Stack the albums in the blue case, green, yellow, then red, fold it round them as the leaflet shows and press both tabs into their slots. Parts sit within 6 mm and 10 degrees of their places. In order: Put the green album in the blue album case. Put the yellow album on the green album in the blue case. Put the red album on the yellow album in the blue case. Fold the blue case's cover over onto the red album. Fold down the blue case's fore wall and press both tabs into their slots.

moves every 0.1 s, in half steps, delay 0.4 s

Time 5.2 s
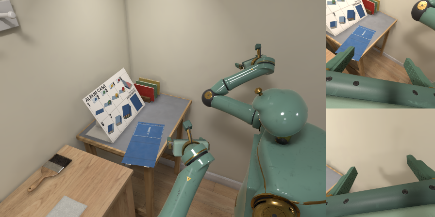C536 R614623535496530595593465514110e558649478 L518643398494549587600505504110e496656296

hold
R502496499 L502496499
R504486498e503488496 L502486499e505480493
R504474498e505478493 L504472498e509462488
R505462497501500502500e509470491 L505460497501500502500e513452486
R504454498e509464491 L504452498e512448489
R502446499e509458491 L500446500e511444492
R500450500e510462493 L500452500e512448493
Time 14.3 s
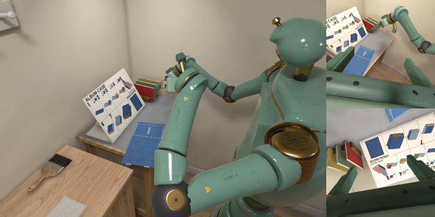C536 R494662533436575518458486410110e589655500 L511599426493549587600505506110e501607317

B527462504
B527463503
B525466503
B522469503
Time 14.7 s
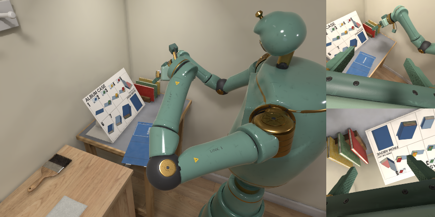C536 R488662552436575517459486410110e583655520 L506599446492549587600505507110e498607336

B520472503
B517476502
B514480502
B511484502
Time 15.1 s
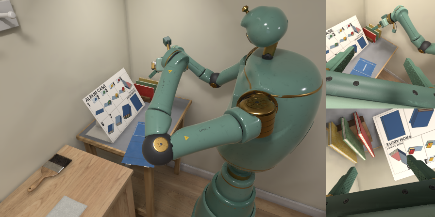C536 R482662570436575516460486409110e577655539 L501599464491549586600505508110e494607353

B508489501
B505494500
hold
hold
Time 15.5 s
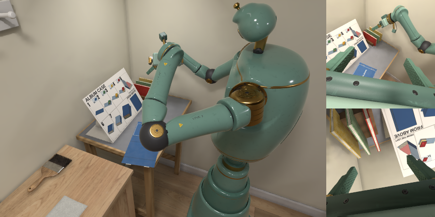C536 R478662581436575516461486409110e574655551 L497599475490550586600505509110e491607365

hold
hold
hold
hold
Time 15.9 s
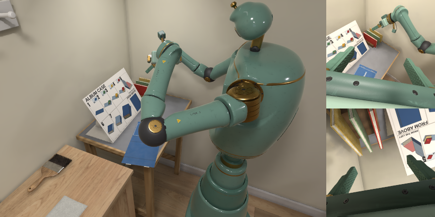C536 R477662585436575516461486409110e572655555 L496599479490549586600505509110e490607369

hold
R498518505502500499490 L491520500499492498500
R498540514505500497465 L479546501496484495500
R496566524509500496500 L465572501495474494500
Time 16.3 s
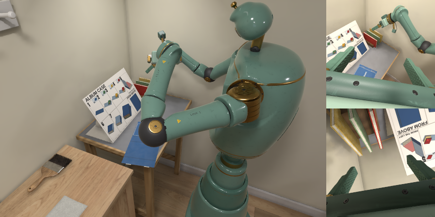C536 R477662585436575516461486409110e572655555 L496599479490549586600505509110e490607369

R494582529511500495474 L456590501494466492500
R493592532511500495500 L452600501494464492500
R494590534511502495491 L450602502493464490500
R494574525509502496500 L450602502493462490500
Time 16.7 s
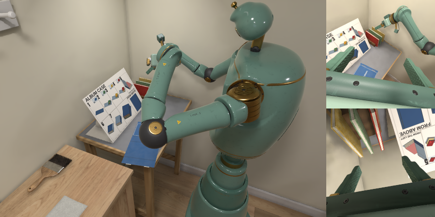C536 R476666586437575517461488409076e573656554 L494604479486551585599503514110e491609369

R494550514508500498500 L452602501492462493500
R495526507 L451602499492462493500
R499508503502500499500 L451600499493462490500
L451600499493462490500e512556534
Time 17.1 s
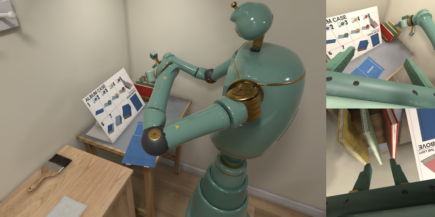C536 R475685592440577523460496408041e574657554 L484624479469556577592498538110e492618369

L451602499491462491500
L449602500491462491500
L449600500492462493500
L451600499492462493500
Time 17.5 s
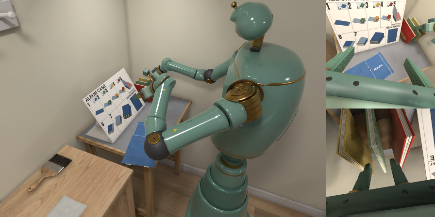C536 R473692594441577525460500408041e573657553 L473646479454562563578494562110e493628374

L453600498493462490500
L453600498493462490500
L454602498494462492500
L457602498494462492500
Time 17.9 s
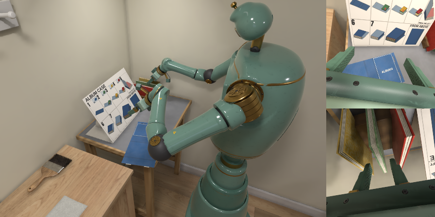C536 R473692594441577526460500408041e573657553 L462668479444569545558494581110e496639383

L459602498491464491500
L465600497491464491500
L474596497494466492500
L486578498497476495500
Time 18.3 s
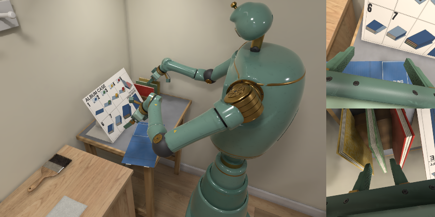C536 R473692594441577526460500408041e573657553 L452689479439575525533495594110e499646394

L495558498498486496500
L499544498
L500534500
L500520500
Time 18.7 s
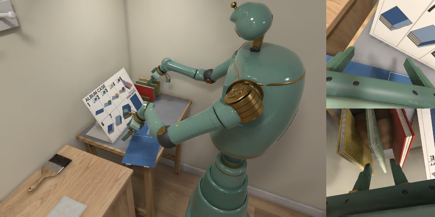C536 R473692594441577526460500408041e573657553 L444711478440580505507499600110e504650410

hold
hold
hold
hold
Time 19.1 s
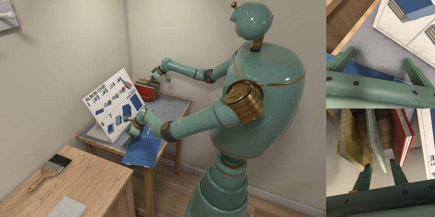C536 R473692594441577526460500408041e573657553 L443721478441581501501500600109e507651418

R490510503 L513506496
R480522505 L525504492
R478528506 L538502491
R479526508 L547502486
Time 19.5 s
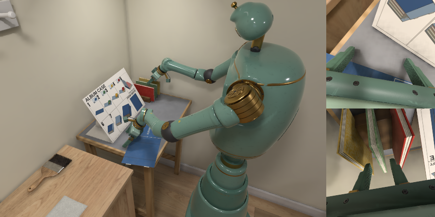C536 R474692594441577526460500408041e573657553 L443721478441581501501500600110e507651418

R482526509 L549504487
R484522508501502502460 L543502488
R489512505 L544502490
R496504500500500500500 L543502488
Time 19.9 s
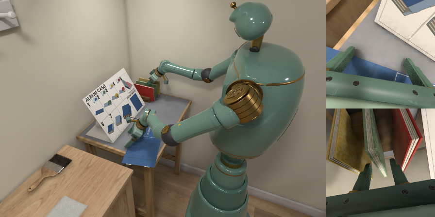C536 R470697596441577525460500408041e569655553 L448721477440580501502500600110e508654414

L541502489
L535502490
L523502493
L510500497
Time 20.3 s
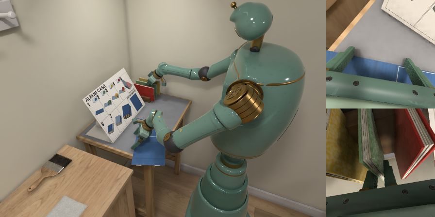C536 R467700597441576526460500408014e565652552 L457721475441580501501500600110e510657408

L500486500
L494472501
L490462503
L492464502
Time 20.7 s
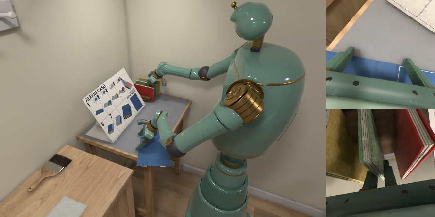C536 R467700597441576526460500408014e564652552 L462722473441581501501500600110e512660405

L496476500
hold
hold
hold
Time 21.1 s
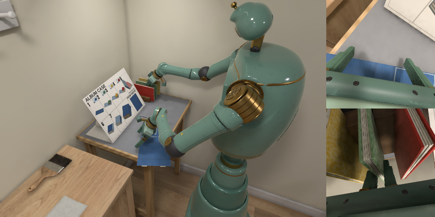C536 R467700597441576526460500408014e564652552 L461716474441581501501500600110e511659404

R502478499 L510482497502504504488
R502454499 L523466493505510506474
R500428500 L552470479510518511500
R502412499499500503500 L579486466511522514491
R505398497499502507500 L593500458513524518500
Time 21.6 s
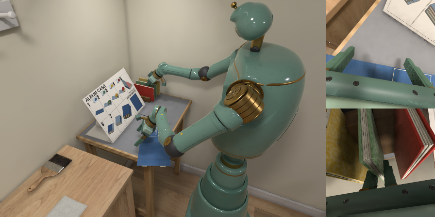C536 R467700597441576526460500408014e564652552 L461714474441581501501500600110e510658404

R511392495498502510500 L594508455514526520493e527504409
R518396482496502511500 L594512455513526523500
R525406464494500512500 L593512453514524524492
R531432436492498511500 L593514453512522525500
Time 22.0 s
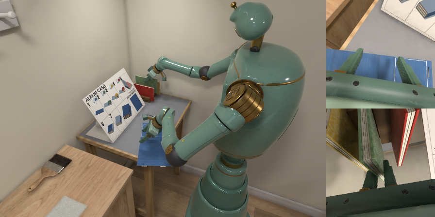C536 R467688597441576525460499408014e566651553 L471709470436576513513494599075e512660391

R533460416488496512500 L592514451510520526492
R530494401484494512500 L591516449510518526500
R528518396480492510500 L590518448509516527488e543504459
R523534396476488509500 L589524446506512526500e543508470
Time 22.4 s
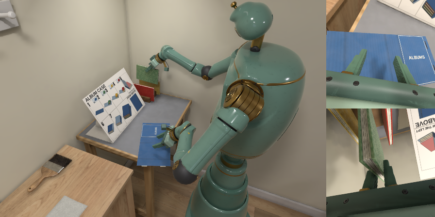C536 R471667593436573524459494409014e569653555 L490711461429563532532489594060e519661373

R521544397474486510500 L579532448504510522476
R519548397471484509500 L544550461501506521500
R518550398469484508500 L505564478498502519484
R515552402468482507500 L484560490498500514500
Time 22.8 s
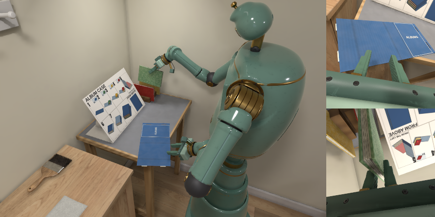C536 R477663574429569515463481409014e576662549 L509714450424547545546490588040e528662362

R514552404467482505500 L482544495498500510500
R514552404467482505500 L492524497
R515552402467482505500e525520455
R513550403468482502500e520518455
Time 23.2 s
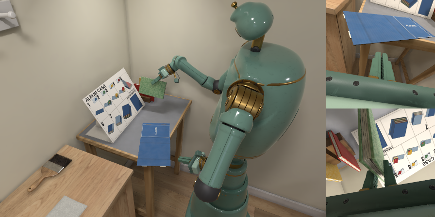C536 R481673553424565493474461412014e586670540 L519724442420534549551497586000e536665361

R511550404467482500500e515514457 L500500500
R510550402467482500500e510510460
R509548404469484500500e505508460
R507550412471486496500e498506463
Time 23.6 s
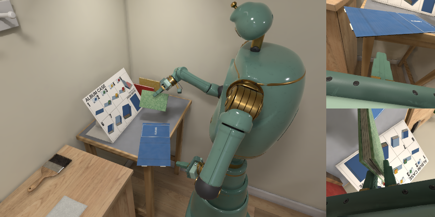C536 R484684532424557469487440421014e592675532 L516730441418530549551500586000e537667364

R505552427476486496500
R503550456483490497500
R501540484
R501522497497500499500
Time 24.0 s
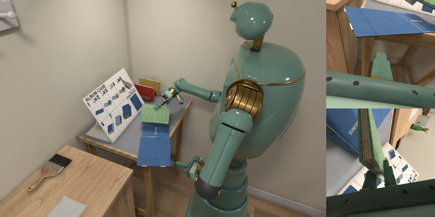C536 R486695512430547447497423436014e594677523 L516730441418531549551500586000e537667364

hold
hold
hold
hold
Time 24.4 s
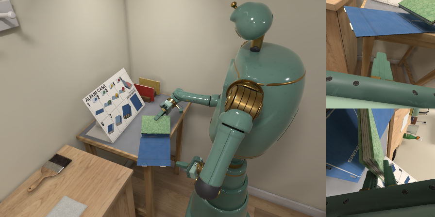C536 R486705501435541436499415447014e593678518 L516730441418531549551500586000e537667364

R500508500
R497516499
R497518499
R499512498500502500506
R500506500
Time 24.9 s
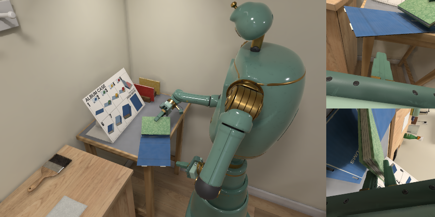C536 R486707501435541436499415447014e593678518 L516730441418531549551500586000e537667364

R500502500500500500515
R500500500500500500507
hold
hold
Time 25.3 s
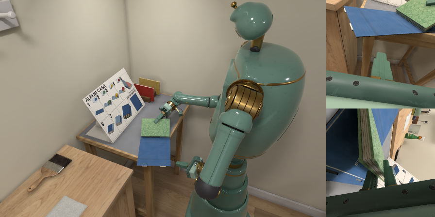C536 R486710501434541437498415447014e592678518 L516730441418531549551500586000e537667364

R502500499500500500523
hold
hold
R500498500
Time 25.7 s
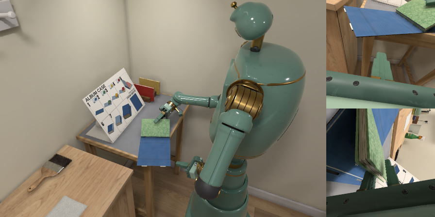C536 R486710501434541437498415447021e592678517 L516730441418531549551500586000e537667364

R500498500500500500526
hold
hold
hold
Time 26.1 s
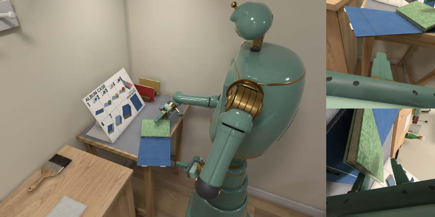C536 R486710501434541437498415447044e592678517 L516730441418531549551500586000e537667364

R501500502500500500516
R502498513
R502498523
R503498530
R502500532
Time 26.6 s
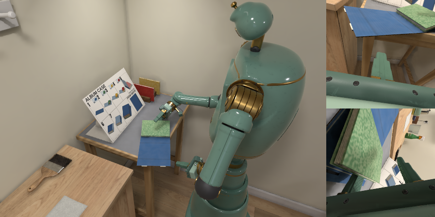C536 R486710501434541437498415447070e592678517 L516730441418531549551500586000e537667364

R501498530
R502498528
R503498516
hold
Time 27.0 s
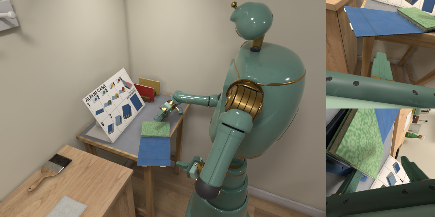C536 R486710505434541437498415447087e592677520 L516730441418531549551500586000e537667364

hold
hold
R499494521506504504496
R497484544513508505488e507500505
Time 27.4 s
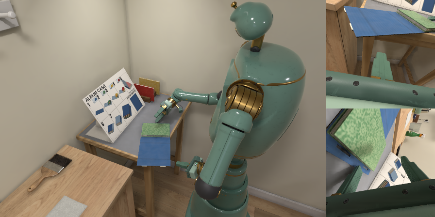C536 R487710510434541437498415447086e591677523 L516730441418531549551500586000e537667364

R495462564520514506500
R491442573526518508492
R483428575528520507500
R472422571529520506494
R468430577530520503500e476492520
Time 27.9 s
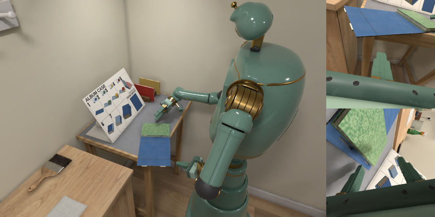C536 R486708515432542441498418443074e592677524 L516730441418531549551500586000e537667364

R472442589530522499496e471488523
R479458599531520496500e470484530
R483470608531520494496
R490482613531518490500
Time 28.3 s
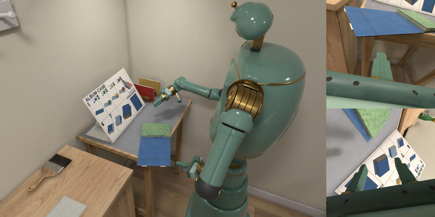C536 R483695530423549460493430428061e594676529 L516730441418531549551500586000e537667364

R495488614530516488497
R499494614529514486500
R504500614528512484497
R505506613529510482500
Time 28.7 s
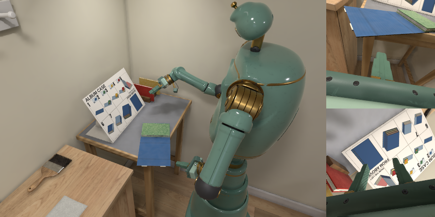C536 R478685551420558484480449417053e587673535 L516730441418531549551500586000e537667364

R505512613528508480497
R506520610525504479500
R506528604524504480497
R503532581518502482500
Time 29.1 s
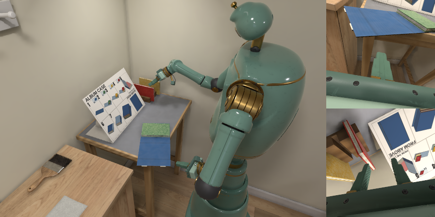C536 R477684575425567505467469411047e583666545 L516730441418531549551500586000e537667364

R501530553514502487500
R501518524
R501508506504500498500
hold
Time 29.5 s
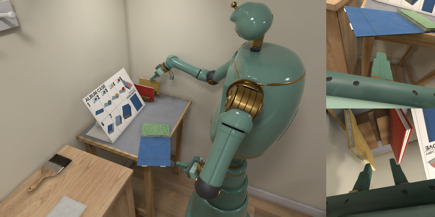C536 R478688598436574521461492408041e577658554 L516730441418531549551500586000e537667364

hold
R492512502
R483522506
R478526509
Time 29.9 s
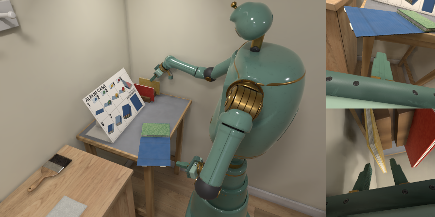C536 R478692606441576526460500408041e574655556 L516730441418531549551500586000e537667364

R479528508
R481526507
R484522508
R489512505
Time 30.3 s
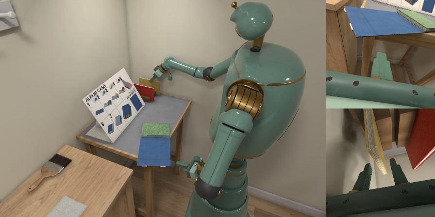C536 R476694606441576526460500408041e571654556 L516730441418531549551500586000e537667364

hold
hold
R502500499500502500460
hold
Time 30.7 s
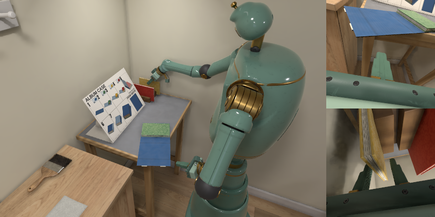C536 R472700608441576525460500408041e565649555 L516730441418531549551500586000e537667364

R500500500500500500500
hold
hold
hold
